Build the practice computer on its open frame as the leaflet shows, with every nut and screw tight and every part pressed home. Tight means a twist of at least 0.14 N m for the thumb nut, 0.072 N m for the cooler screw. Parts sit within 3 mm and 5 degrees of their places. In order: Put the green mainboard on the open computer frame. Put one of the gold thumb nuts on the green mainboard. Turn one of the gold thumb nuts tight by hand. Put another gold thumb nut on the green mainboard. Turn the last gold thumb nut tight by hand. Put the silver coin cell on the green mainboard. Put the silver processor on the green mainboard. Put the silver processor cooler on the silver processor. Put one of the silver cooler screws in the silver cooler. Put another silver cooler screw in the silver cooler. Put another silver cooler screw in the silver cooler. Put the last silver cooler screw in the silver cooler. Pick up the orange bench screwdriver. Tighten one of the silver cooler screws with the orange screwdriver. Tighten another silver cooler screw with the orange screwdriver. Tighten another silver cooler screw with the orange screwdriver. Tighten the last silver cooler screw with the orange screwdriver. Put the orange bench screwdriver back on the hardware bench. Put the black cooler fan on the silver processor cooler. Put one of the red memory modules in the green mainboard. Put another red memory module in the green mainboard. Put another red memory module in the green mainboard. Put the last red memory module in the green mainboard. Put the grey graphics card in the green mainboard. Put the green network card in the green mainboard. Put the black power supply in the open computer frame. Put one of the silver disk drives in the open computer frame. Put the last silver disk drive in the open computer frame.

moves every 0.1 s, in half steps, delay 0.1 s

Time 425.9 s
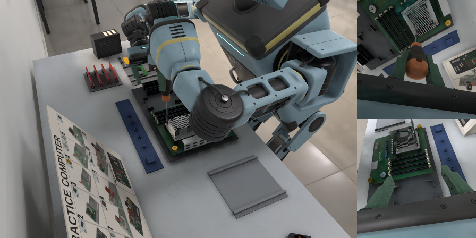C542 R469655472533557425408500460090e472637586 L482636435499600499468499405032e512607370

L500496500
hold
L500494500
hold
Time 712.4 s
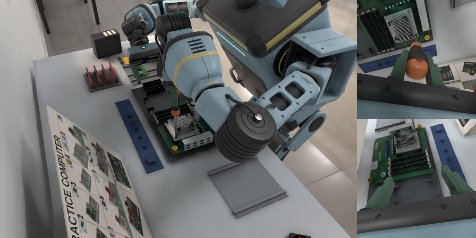C542 R470655472533557425408500460090e472636586 L490636418499600499481499402032e525608355

L502498499500500500500
L502498499500492500500
L502496499500492500500
hold
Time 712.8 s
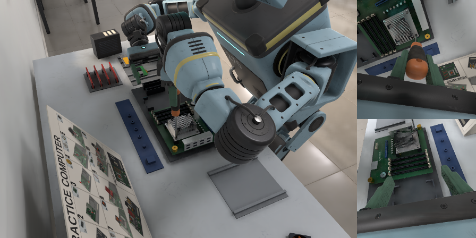C542 R469655472533557425408500460090e472636586 L490636418499600500481500402032e525608355

L500498500
hold
L500498500
hold
L500498500
L500498500
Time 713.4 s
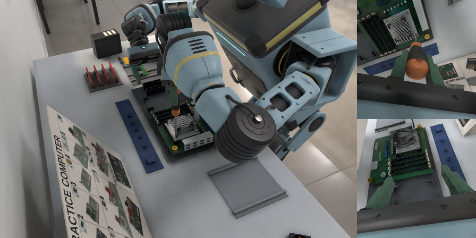C542 R469655472533557425408500460090e472636586 L490636418499600500481500402032e525608355

hold
L500498500
hold
L500498500
hold
L500498500
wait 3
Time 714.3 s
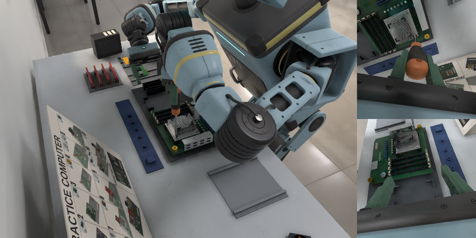C542 R469655472533557425408500460090e472636586 L490635418499600500481500402032e525608355

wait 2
Le502494499
hold
L498500501499480498500e508468498
L498500501499446498500e516442492
L498498501500424500500e525428494
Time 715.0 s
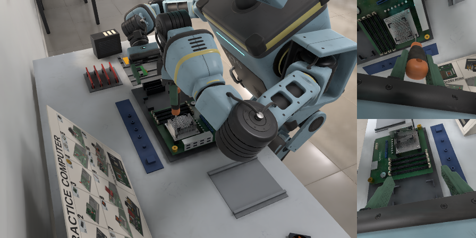C542 R469654472533557425408499460090e472635586 L490635418500600499493499400032e527600354

L504500500501418502500
L503496498501416502500e512476497
L497498499500416500500
L496502498501416497500e505482501
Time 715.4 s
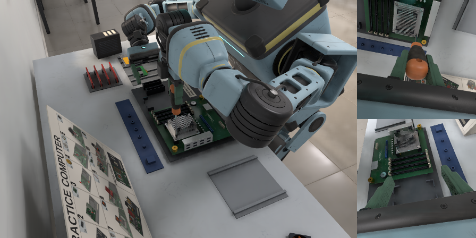C542 R469654472532557425408499460090e472636586 L490635418499600499553500415032e530593354

L501502497502416499500
L500498500500416500500
L503498501500416500500
L501500502500416500500e507478503
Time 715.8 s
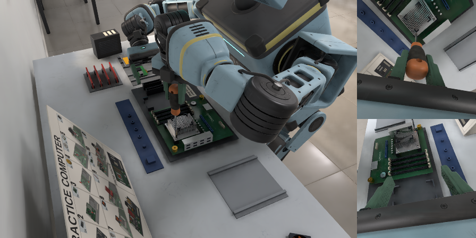C542 R469655472533557425408500460090e472636586 L490635418500600500593499464032e531590353

L500500500500416500500
L498500501499416498500
L501500502500416500500
L500498500500418500500
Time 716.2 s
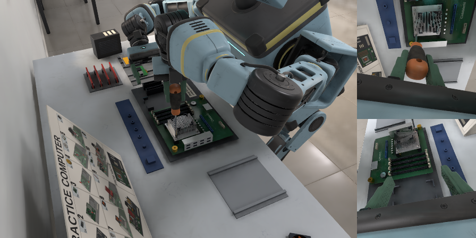C542 R469655472533557425408500460090e472636586 L490635418501600500596499527032e533586354

L502498499500416500500
L501500502500416500500
L501500502500416500500
L499498498502416499500e508480505
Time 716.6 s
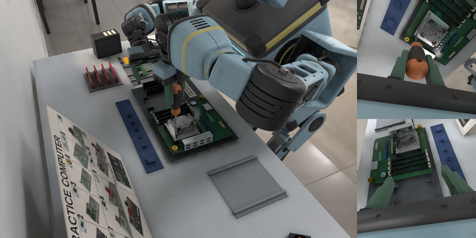C542 R469655472533557425408500460090e472636586 L490635418501600500561499579032e534584354

L499498498502416499500
L500500500500434500500
L500500500500470500500
hold
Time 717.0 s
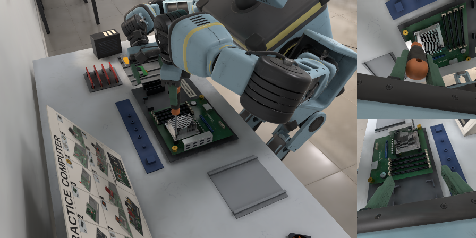C542 R469655472533557425408500460090e472636586 L490635418501600501513499599032e535581355

hold
L500500500500500500500
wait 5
L498500501
hold
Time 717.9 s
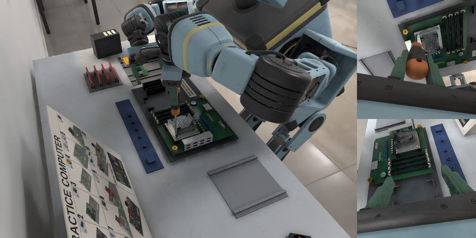C542 R469655472533557425408500460090e472636586 L490635418501600501512499599032e535581355

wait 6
L500502500
L500504500
L500506500
L500506500
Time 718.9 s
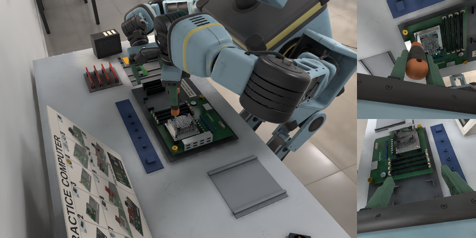C542 R469655472533557425408500460090e472636586 L490636418501600501512499599032e535581355

L500504500
L500504500
L500506500
hold
L500504500
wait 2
L500506500
hold
L500508500
hold
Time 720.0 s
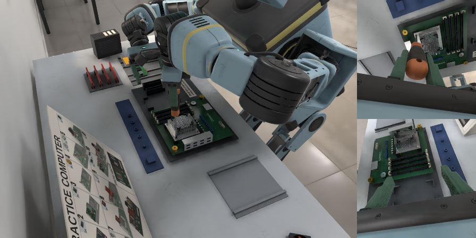C542 R469655472533557425408500460090e472636586 L490636418501600501512499599032e535582355

L500508500500512500500
L500508500500532500500
L500508500500548500500
L500508500500554500500
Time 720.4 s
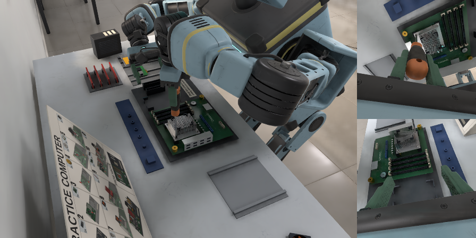C542 R469655472533557425408500460090e472636586 L490636418501600501532499595032e534583354

L500508500500546500500
L500500500500480500500
hold
hold
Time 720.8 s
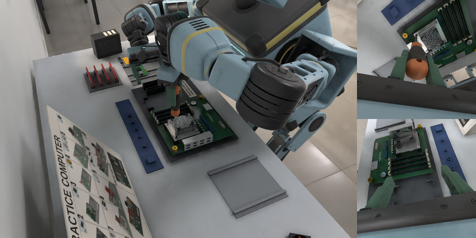C542 R469655472533557425408500460090e472636586 L490636418501600501533499594032e534584354

hold
hold
R500498500500500500503 L500494500
R497496499500500500494 L500488500
R497492499 L499480498e505484504
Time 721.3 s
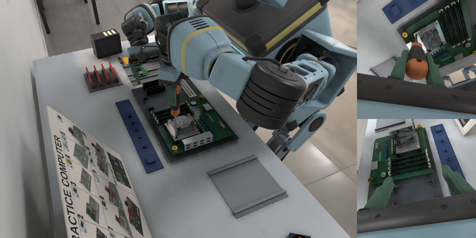C542 R469654472533557425408500460088e472636586 L490635418501600501533499594032e534584354

R499490498500500500489 L499472498
R496488498 L501462502
R496486498500500500492 L501454502
R495484499 L496456500502498499500
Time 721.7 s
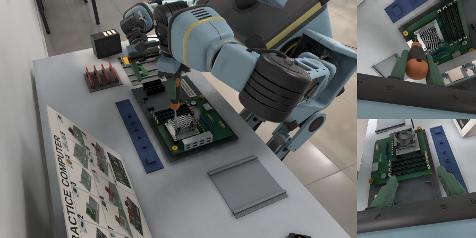C542 R468652471533557425408500460069e471635585 L490627418501600501533499594032e535580356

R495482496500500500495 L495462503503494501500
R494482494499500498500 L494476506505490501500
R496484493499500498496 L491490505508486502500
R498484492 L486498508510484501500
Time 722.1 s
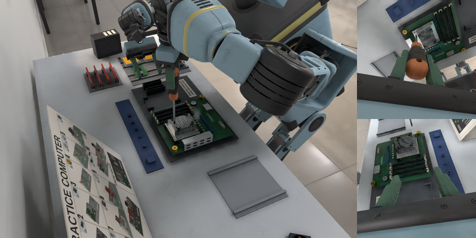C542 R467648470533557425408500460060e469635584 L488622419500600505526495596032e535578356

R498484489497500499500 L485502509510484501500
R499484487 L485504509510482501500
R498486485497500499500 L486502508511482503500e506502494
R500486484497500499500 L488500507511482503500
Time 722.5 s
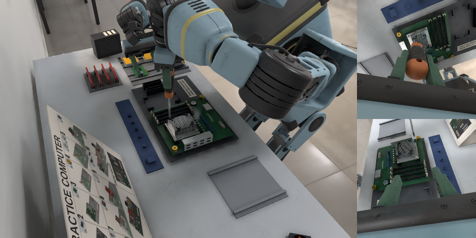C542 R467644467533555424408500460060e467635581 L485622421498599513513488598032e535579355

R501486486496500498503 L487500506513482502500
R499488487 L485502507513482502500
R498488485497500499497 L485502509510482501500
R500486484497500499500 L486502511510482501500
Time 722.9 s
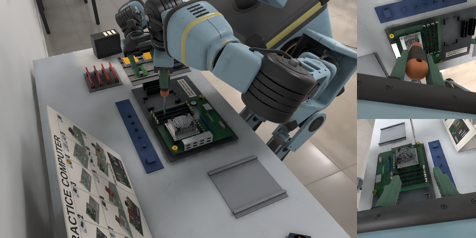C542 R467642464534553422408500460057e465636578 L482623423494598521500479598032e536581354

R498486485496500498500 L487504510511484503500
R500486484496500498500 L488504507511484503500
R500486484497500499500 L486502508510482501500
R500486484497500499500 L487502506513482502500
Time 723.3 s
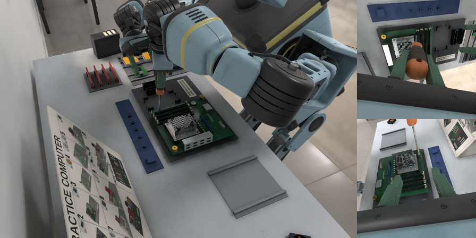C542 R467638461535551421408500460057e463636575 L479623425490596527487472595032e536582353

R500486484497500499503 L486504508513484502500
R500486484497500499500 L489508509514488503500e506508491
R500488484496500498496 L490512511516490504500
R500488484496500498500 L492514510519492505500
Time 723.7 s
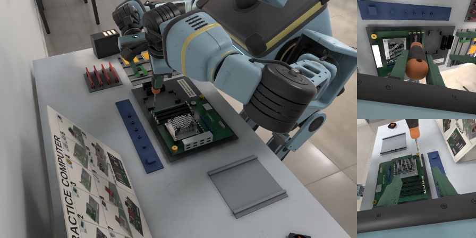C542 R466635457535549420408500460056e462636571 L476625427485592536478461590032e537585351

R500488484497500499497 L493514511519494505500
R498486485496500500500 L493512511519494505500
R501486486 L493512511519494505500
R501486486496500498500 L494514513519494505500
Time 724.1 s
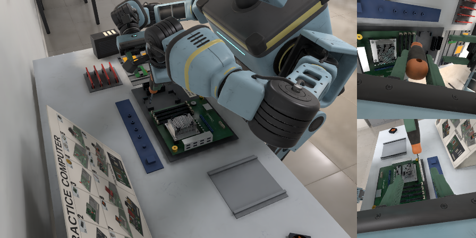C542 R466632454535547419409499460053e460637568 L475628429480585549476448582032e539591348

R501486486 L493514511519494505500
R501486486496500498503 L489514509521494504500
R500486484 L489512509521494504500
R498486485497500499495 L494512509519494505500
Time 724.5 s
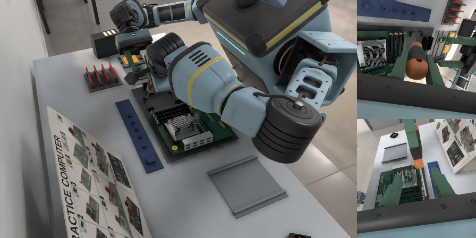C542 R466629450536544418409500460056e458637565 L473631432475576560474435571032e541598345

R501488486497500499500 L495512510516494504500e511518491
R500490488 L495510508514496503500
R500492493497502499500 L494506506511498503500
R500492496 L496504505508498502500
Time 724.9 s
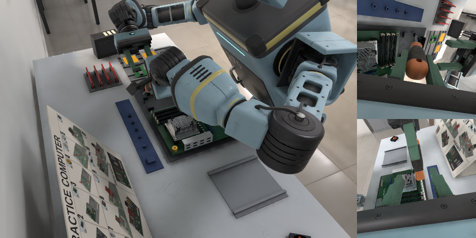C542 R466627448536542417408500460051e457637562 L472634434471569567473427563032e543602343

R501496497 L499504503505498501500
hold
L500500500
R500500500
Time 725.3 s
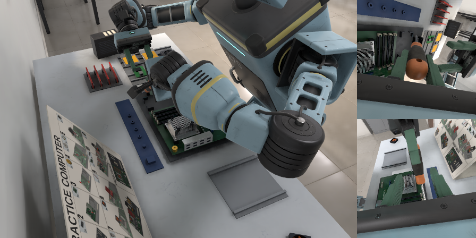C542 R466626447536542417408500460051e457637562 L471634434470567568473426561032e543603343

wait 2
R502502496 L500498500
R503504493500500500503
R504506488
R506510482500500500495
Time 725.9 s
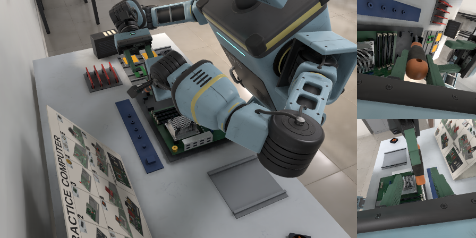C542 R467627446536542417408500460054e457637561 L471634434471567568473426561032e543603343

R508512479
R511514475
R513518471
R514520468e494504475
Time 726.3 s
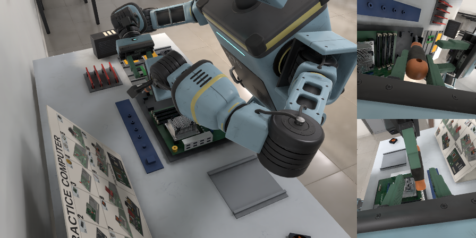C542 R469631440536542417408499460049e456639556 L471634434471567568473426561032e543603343

R514516468
R510512470
R509510476500500500503
R509508483
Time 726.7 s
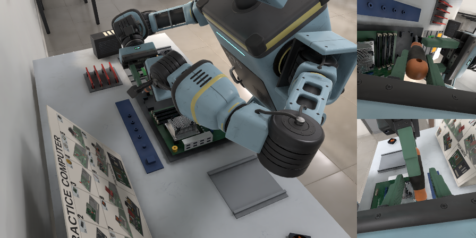C542 R471634434536542417408500460049e455640551 L471634434471567568473426561032e543603343

R507506489500500500497
R505504492
R502502496
hold
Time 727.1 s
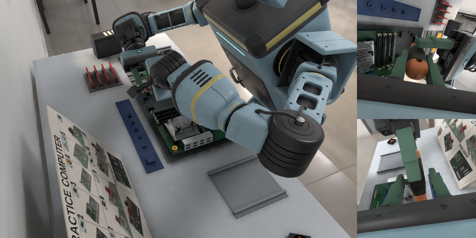C542 R472635432536542417408500460046e454640549 L471634434471567568473426561032e543603343

hold
R500500500
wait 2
R500500500500500500460
R500500500500500500460
R500500500500500500460
hold
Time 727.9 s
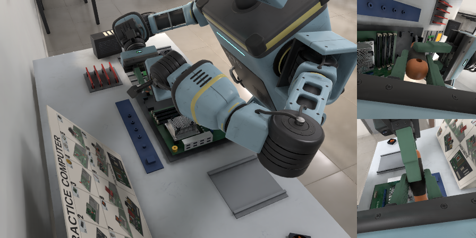C542 R472635432536542417408500460029e454640549 L471634434470567568473426561032e543603343

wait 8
L500500500500500500515
hold
hold
hold
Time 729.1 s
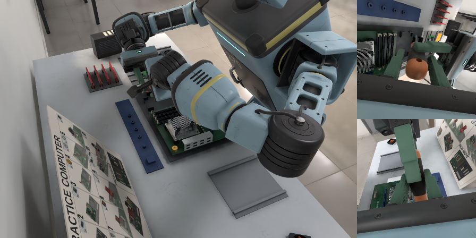C542 R472635432536542417408500460029e454640549 L471634434470567568473426561047e543603343

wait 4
L502498496
L503494493
L507488489
L509484483500500500505
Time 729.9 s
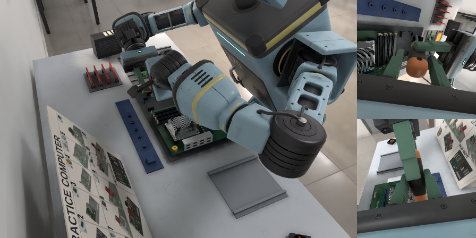C542 R472635432536542417408500460029e454640549 L472633432470567568473426561047e544603342

L510478478
L512474474500500500503
L513474471
L514476473
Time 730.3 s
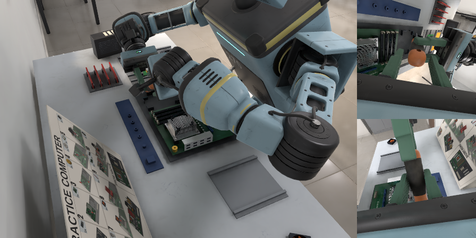C542 R472635432536542417408500460029e454640549 L475627427470567568473426561050e549602340

L510476478
L507480481
R500500500 L506486487
L505490492
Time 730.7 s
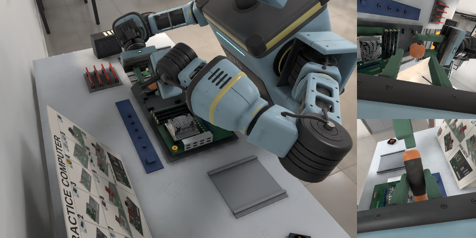C542 R472635432536542417408500460029e454640549 L477623423470567568473426561050e553602339

L502494496
hold
hold
hold
R498500501 L502502496500500500504
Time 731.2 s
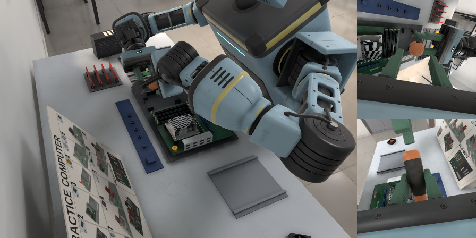C542 R472635432536542417408500460029e454640549 L477622422470567568473426561050e553601339

R496502500501498502500 L506504494497500499500
R490504499504498502500 L512504488496500498500e511492498
R487506498504498502500 L514506485493500497500
R486508499505498501500 L518508480491500496500
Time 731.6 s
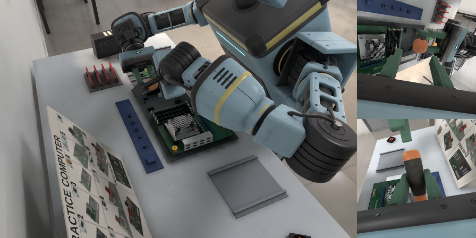C542 R470635432537544418409499459029e454640548 L479623420471569566472428563054e556600338

R483510499507496503500 L525510476490500495500
R478510499508496505500 L529512471488500496505
R474512499509496506500 L533514466487500494500
R471516499510494508500 L537516461483500491500
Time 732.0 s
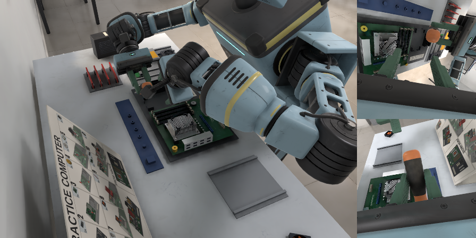C542 R466638432538550422410499456029e453638546 L485626413474576560470435569059e561600336

R468518498511494507500 L542520458483500491500
R467518499512494509500 L543520455480500491500e538494493
R467518499512494509500 L545520454480500491505
R467518499512494509500 L547520453480500491500
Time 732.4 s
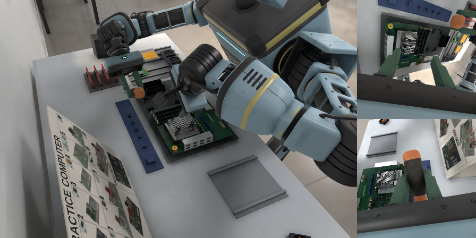C542 R459642432538559429413498451029e452636542 L494630403479585548466447578064e569600335

R465516500512494509500 L547520450480502491503
R462518499512494509500 L547518450480500491500
R461518498512494509500 L547518453480500491503
R461516498512494509500 L545516452480500491500e535498500
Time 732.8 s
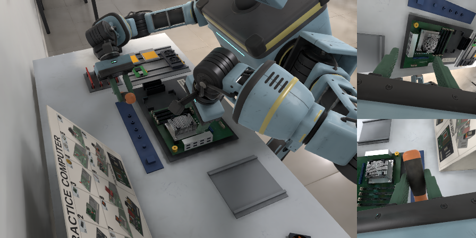C542 R451646432538567436415497447029e450633537 L505634393484592535463461585070e577601334

R462516499512494509500 L544516450480500491503
R464518498514494508500 L547516450480500491500
R464518498514494508500 L548518452479500489503
R464518498512494509500 L547516453479500489500
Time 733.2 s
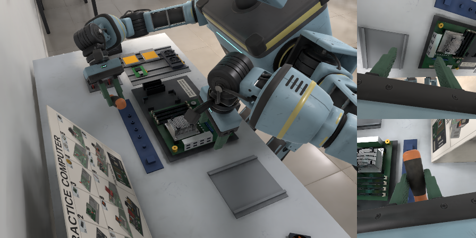C542 R442650431536576446418498442029e450629530 L515638382491597521461477589076e586602334

R465518500512494509500 L544516453480500491500
R465516500511494507500 L544516453483500491500
R462516499512494509500 L544516453483500491504
R462516499512494509500 L545518454484500493500
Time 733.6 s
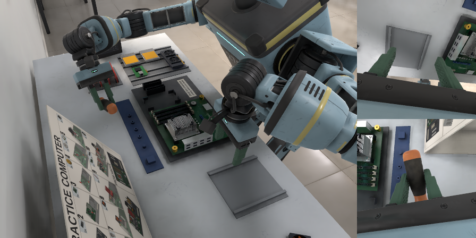C542 R434654431534582455421499438029e449626523 L524642371497600507460492591080e594605334

R462516499512494509500 L546520456487500494500
R467520499510494508500 L547522458492500495500
R469524495509496506500 L543524460496500498500
R471526494508496505500 L543526460
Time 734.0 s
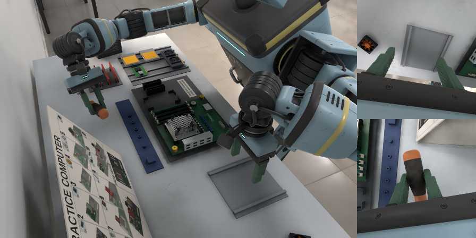C542 R427658431532587463424499435029e450623516 L534646361500600501460499592080e605610337

R475528494508496505500 L542526461
R478528495505498504500 L543528463
R478530495504498502500 L543530463
R481534495502500503500e506500480 L543528460e550526526
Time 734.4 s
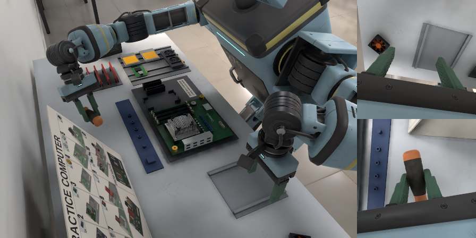C542 R421665430531589467426500433029e452623508 L544653353500600501460499592080e618614342

R484536493 L542526458
R484536493 L542526461
R484536493 L541526464
R485532495 L536522467
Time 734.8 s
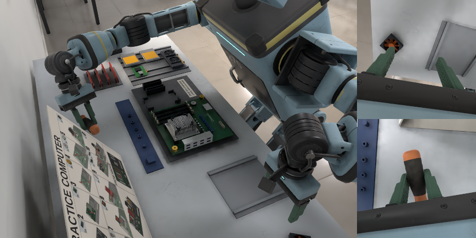C542 R418673429530590467426500433029e454624503 L553658344500600501460499592080e628619348

R488528496 L531518470
R490524495 L528516474e520512518
R491520496 L526514477
R492514498 L521512480
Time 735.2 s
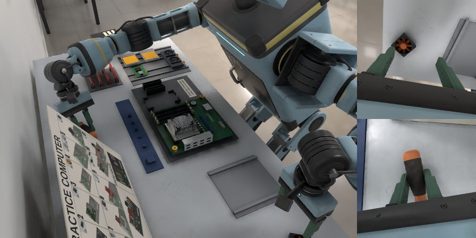C542 R416678428530590467426500433029e456625498 L559662338500600501460499592080e634621352

R493510497 L517510485
R496510498 L513508490
R497506499 L509504495
R498504501 L503502498
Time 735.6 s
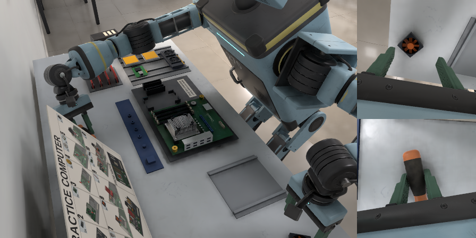C542 R415680427529590467426500433029e458625494 L562664335500600501460499592080e636621354

hold
hold
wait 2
R499500498
R499502498
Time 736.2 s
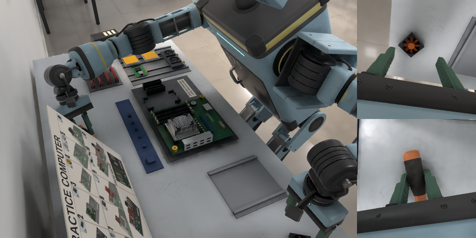C542 R415681427529590467426500433029e459625493 L562664335500600501460499592080e636621354

R500504500e512494474
Re512494481 Le498504497
R502506499e505498492
Re499502498
